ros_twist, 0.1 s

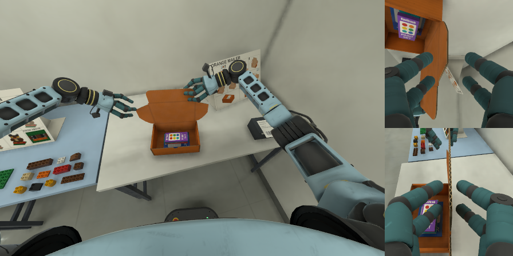R 595 -19 278, -1 91 -42, 100 1 0, 16, tips 19 -15 131, 19 17 131, -19 18 131, -19 -17 131. L 579 257 222, 30 -64 -71, 91 42 -1, 39, tips 19 28 131, 19 -28 131, -19 -28 131, -19 28 131. Base. Head -4 54. Camera 128 -3 654, 59 -4 -81, -7 -100 0

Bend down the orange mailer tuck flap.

right_twist: {linear: {x: -0.003, y: -0.002, z: 0.001}, angular: {x: -0.04, y: -0.06, z: 0.02}}
right_gripper: {position: 0.007}
right_thumb: {thumb_x: 0.000, thumb_y: 0.021, thumb_z: 0.000}
right_index: {index_x: 0.000, index_y: -0.015, index_z: 0.000}
right_middle: {middle_x: 0.000, middle_y: -0.015, middle_z: 0.000}
right_ring: {ring_x: 0.000, ring_y: 0.014, ring_z: 0.000}
left_twist: {linear: {x: -0.002, y: -0.004, z: 0.002}, angular: {x: 0.00, y: 0.00, z: 0.00}}
left_gripper: {position: 0.040}
left_thumb: {thumb_x: 0.000, thumb_y: 0.000, thumb_z: 0.000}
left_index: {index_x: 0.000, index_y: 0.000, index_z: 0.000}
left_middle: {middle_x: 0.000, middle_y: 0.000, middle_z: 0.000}
left_ring: {ring_x: 0.000, ring_y: 0.000, ring_z: 0.000}
cmd_vel: {linear: {x: 0.000, y: 0.000}, angular: {z: 0.00}}
head: {pan: 0.00, tilt: 0.00}
